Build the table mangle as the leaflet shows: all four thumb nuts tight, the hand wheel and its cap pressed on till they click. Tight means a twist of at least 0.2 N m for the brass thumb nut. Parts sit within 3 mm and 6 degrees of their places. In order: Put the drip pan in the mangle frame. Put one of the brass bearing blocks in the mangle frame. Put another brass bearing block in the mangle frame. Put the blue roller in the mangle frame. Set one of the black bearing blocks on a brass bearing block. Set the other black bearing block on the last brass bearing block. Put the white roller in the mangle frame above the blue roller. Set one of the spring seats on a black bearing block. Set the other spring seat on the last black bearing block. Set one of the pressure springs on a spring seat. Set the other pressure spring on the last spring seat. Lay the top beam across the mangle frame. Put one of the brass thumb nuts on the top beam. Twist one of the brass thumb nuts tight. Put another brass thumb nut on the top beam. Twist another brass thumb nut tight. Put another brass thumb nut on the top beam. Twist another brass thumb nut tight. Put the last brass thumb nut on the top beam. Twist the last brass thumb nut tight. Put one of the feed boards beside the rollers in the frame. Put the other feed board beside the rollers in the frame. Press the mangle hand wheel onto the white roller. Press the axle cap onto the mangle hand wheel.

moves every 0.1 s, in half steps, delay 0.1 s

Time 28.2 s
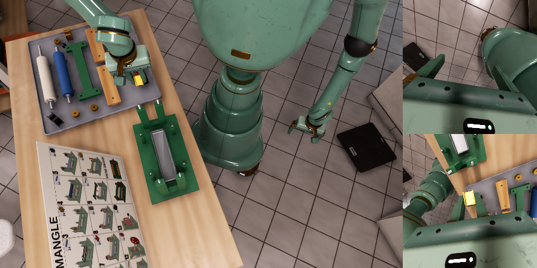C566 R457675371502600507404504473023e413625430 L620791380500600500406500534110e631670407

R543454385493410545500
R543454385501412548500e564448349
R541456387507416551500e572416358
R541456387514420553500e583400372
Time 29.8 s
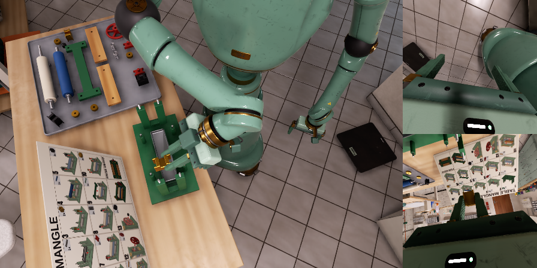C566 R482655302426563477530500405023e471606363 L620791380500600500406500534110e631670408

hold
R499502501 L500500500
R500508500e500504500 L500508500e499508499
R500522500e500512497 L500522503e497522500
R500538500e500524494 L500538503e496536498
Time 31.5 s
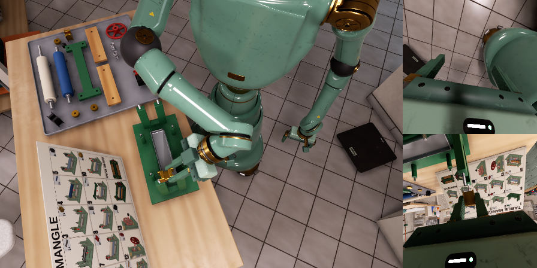C566 R482680301426563477530500404023e470623358 L620817381500600500406500534110e630695407

hold
hold
R506504503500498500500
R508510506500498497500
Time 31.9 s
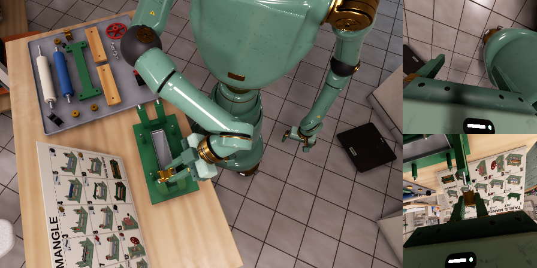C566 R482680302426563477529500404023e470622358 L620816380500600500406500534110e630695407

R505518506
R500526503
R500530500
R501526501
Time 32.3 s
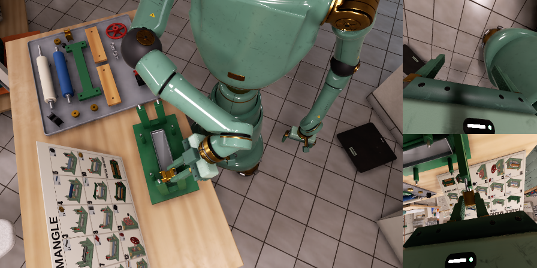C566 R483684302427564477530500405023e470624358 L620816381500600500406500534110e630695407

R501518501
R500512500
R500508500
R500506503
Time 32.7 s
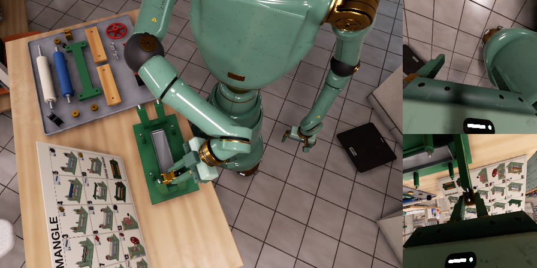C566 R483688302427564477530500405023e471628358 L620816380500600500406500534110e630695407

R500508503
R500516503
R500524500
R500532500
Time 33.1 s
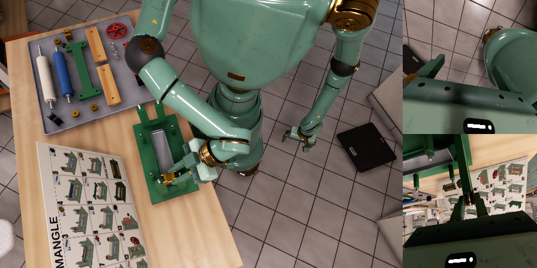C566 R483691302427564476530500405023e471629358 L620816381500600500406500534110e630695407

R501542501
R501550501
R501556501
R501560501
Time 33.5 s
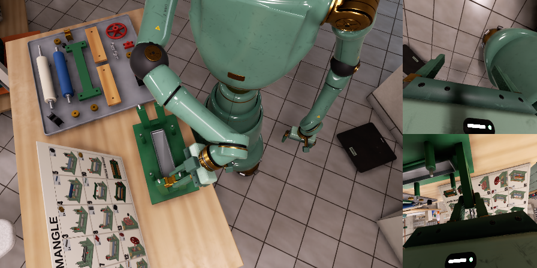C566 R483699302427564477530500405023e473635358 L620816380500600500406500534110e630695407

R501556501
R501550501
R501540501
R501532501
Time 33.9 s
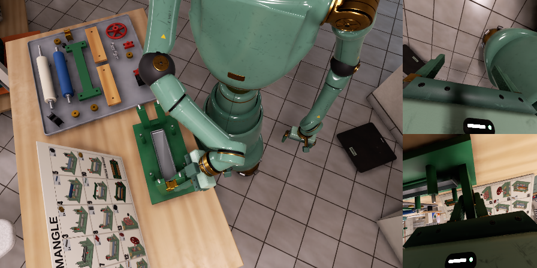C566 R483711302427564477530500405023e476644360 L620816380500600500406500534110e630695407

R501524501
R501516501
R501508501
hold
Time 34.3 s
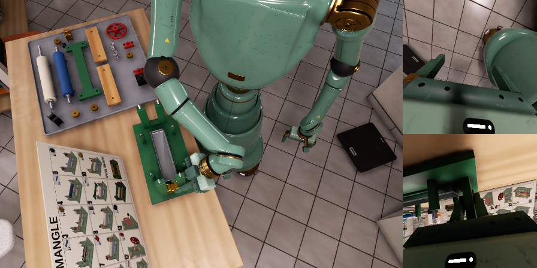C566 R483717302427564477530500405023e478648361 L620816381500600500406500534110e630695407

hold
R501506501500498497515
R501506501500498497506
R500504500501500499500
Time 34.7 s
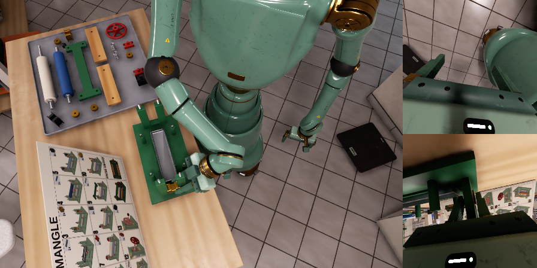C566 R483717302427564476531499405038e478648361 L620817381500600500406500534110e630695407

hold
R501496501
R501488501
R500478500
